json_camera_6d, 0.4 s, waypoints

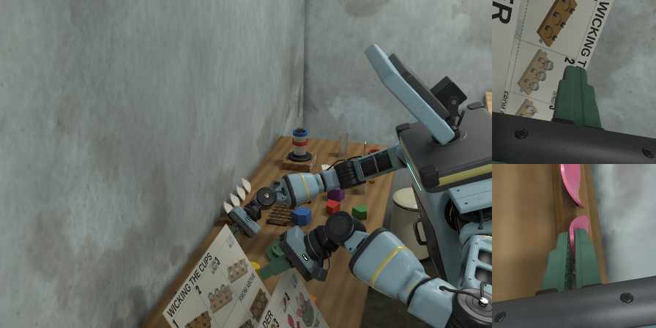R -73 264 1977, -67 69 -26, -68 -72 -15, 5. L 45 244 1320, -80 49 34, -58 -77 -26, 0. Base. Camera 1096, -2 -92 -40
{"right": {"position": [-0.073, 0.264, 1.977], "rotation": [0.293, -0.080, -0.953, -0.681, -0.717, -0.150], "gripper": 0.005}, "left": {"position": [0.045, 0.244, 1.320], "rotation": [-0.134, 0.409, -0.903, -0.582, -0.769, -0.262], "gripper": 0.000}, "base": [0.000, 0.000, 0.000]}

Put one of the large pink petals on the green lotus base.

{"right": {"position": [-0.048, 0.225, 2.059], "rotation": [0.291, -0.077, -0.953, -0.680, -0.718, -0.150], "gripper": 0.000}, "left": {"position": [0.045, 0.244, 1.320], "rotation": [-0.133, 0.409, -0.903, -0.583, -0.769, -0.262], "gripper": 0.000}, "base": [0.000, 0.000, 0.000]}
